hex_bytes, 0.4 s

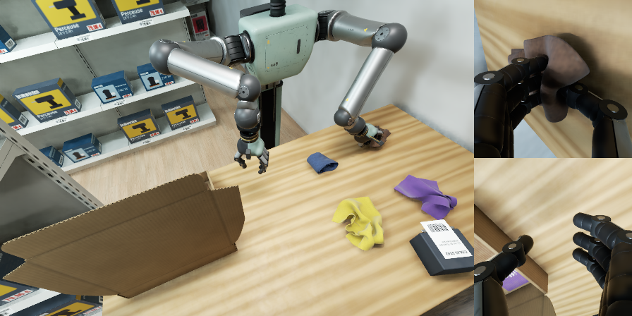R -16 621 507, 0 100 0, 99 0 -16, 45, tips 0 -32 145, 23 31 147, 0 31 147, -23 30 147. L 557 777 739, 64 71 28, -65 70 -29, 12, tips 0 13 143, 23 -15 146, 0 -17 147, -23 -15 146. Base. Camera 805, -9 74 66, 99 12 0

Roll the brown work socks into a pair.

800800800800800800A518008008008008008008008008008008008008057E57885D97E07DFFF48007F17F7800800800800800800800800800800800800
